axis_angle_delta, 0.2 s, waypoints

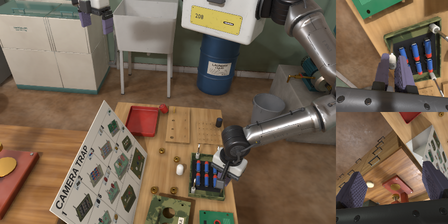R 410 -300 472, 0 0 -100, 0 100 0, 94. L 460 272 109, 0 0 -100, -7 -100 0, 13. Base. Camera 1013 372 803, -67 -40 -63, -55 84 4

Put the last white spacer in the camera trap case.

right position: 0.0 0.0 0.0
left position: 0.0 -0.1 -1.6; rotation: -0.23 0.97 0.05 0.2; gripper: 0.7
base: 0.0 0.0 0.0
